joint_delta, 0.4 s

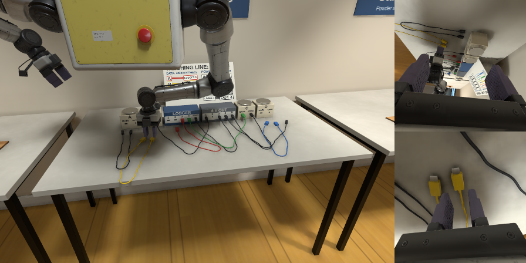R joints 40 13 -106 112 35 -88 110, 190 28 788, 0 0 -100, -4 -100 0, 28. L joints 39 111 -76 140 105 -38 -66, 223 384 1029, 8 -46 -88, 99 17 0, 94. Torso joints 430. Base. Camera -706 -210 1270, 88 3 -47, 2 -100 -2

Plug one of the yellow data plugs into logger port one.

R490500500460492530483500 B500500500
